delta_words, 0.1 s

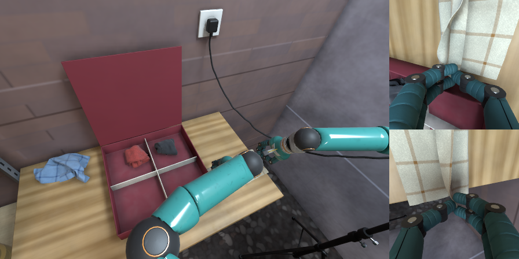R 339 644 444, -18 91 37, -39 -41 82, 0, tips 0 -6 144, 12 7 146, -12 6 146. L 142 644 347, -17 91 37, 39 41 -82, 0, tips 0 4 143, 12 -3 145, -12 -5 145. Base. Camera 1447, 6 75 65, 100 -8 0

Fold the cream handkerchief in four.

R right 5 down 12 near 8 tipaway 2 tipleft 1t500506497i500494497m500495498 L right 3 down 13 near 9 tipaway 1 tipleft 1 open 1t500494497i500503499m500505498 B500500500
